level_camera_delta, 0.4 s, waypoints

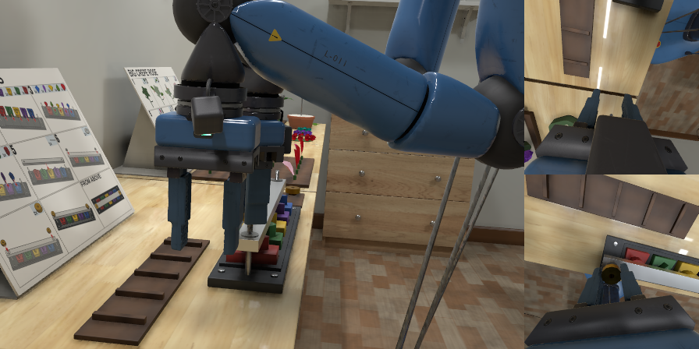R -5 194 751, 0 100 0, -31 0 95, 33. L -48 176 568, 0 100 0, 99 0 -12, 42. Camera 1016, 1 19 98, 100 -5 0

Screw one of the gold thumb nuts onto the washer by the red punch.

R500502500500500500497
